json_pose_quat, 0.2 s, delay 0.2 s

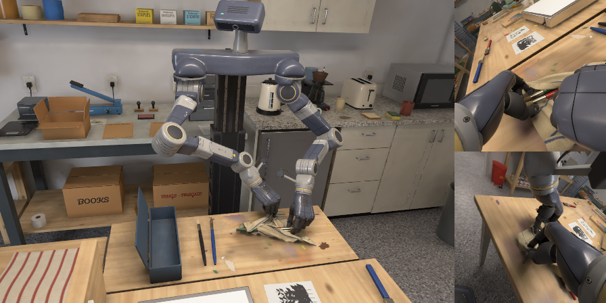R 387 76 23, 0 17 -98, 79 60 11, 0, tips 15 42 124, 16 56 127, 7 45 63, -10 42 56, -22 42 51. L 480 116 16, 0 -26 -97, -99 13 -3, 13, tips 15 -26 124, 16 -65 125, 7 -44 67, -10 -40 59, -21 -39 54. Base. Camera 1336 -342 777, -87 21 -44, 21 98 5
{"right": {"position": [0.387, 0.076, 0.023], "rotation": [0.037, -0.442, -0.893, -0.079], "gripper": 0.000, "thumb": [0.015, 0.042, 0.124], "index": [0.016, 0.056, 0.127], "middle": [0.007, 0.045, 0.063], "ring": [-0.010, 0.042, 0.056], "little": [-0.022, 0.042, 0.051]}, "left": {"position": [0.480, 0.116, 0.016], "rotation": [0.087, 0.652, -0.747, 0.096], "gripper": 0.013, "thumb": [0.015, -0.026, 0.124], "index": [0.016, -0.065, 0.125], "middle": [0.007, -0.044, 0.067], "ring": [-0.010, -0.040, 0.059], "little": [-0.021, -0.039, 0.054]}, "base": [0.000, 0.000, 0.000]}

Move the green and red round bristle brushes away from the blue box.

{"right": {"thumb": [0.016, 0.054, 0.120], "index": [0.019, 0.038, 0.121], "middle": [0.007, 0.045, 0.064], "ring": [-0.010, 0.043, 0.056], "little": [-0.021, 0.042, 0.051]}, "left": {"position": [0.480, 0.121, 0.023], "rotation": [0.086, 0.652, -0.747, 0.097], "gripper": 0.000, "thumb": [0.016, -0.037, 0.122], "index": [0.017, -0.056, 0.122], "middle": [0.007, -0.044, 0.063], "ring": [-0.010, -0.041, 0.057], "little": [-0.021, -0.041, 0.051]}}
